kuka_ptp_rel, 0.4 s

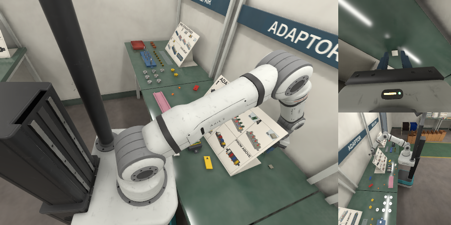R joints -15 59 80 0 42 -42, 673 162 827, 0 0 -100, 84 -55 0, 34. Torso joints 555. Base. Camera 91 -209 1480, 12 70 -70, 99 -10 7

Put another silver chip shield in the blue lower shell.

PTP_REL {A1 -0.06, A2 0.28, A3 -0.09, A4 0.00, A5 -0.18, A6 0.06}
